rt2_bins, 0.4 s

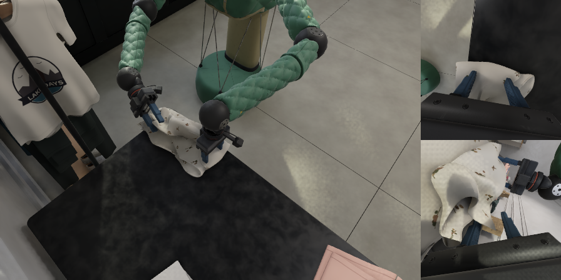R 998 442 907, 23 95 -22, -44 31 84, 44. L 930 642 858, 0 0 -100, 100 0 0, 63. Camera 1302 955 1680, -41 -36 -84, -68 74 2

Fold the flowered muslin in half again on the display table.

0 128 128 128 128 127 126 226 128 128 128 128 128 128 109
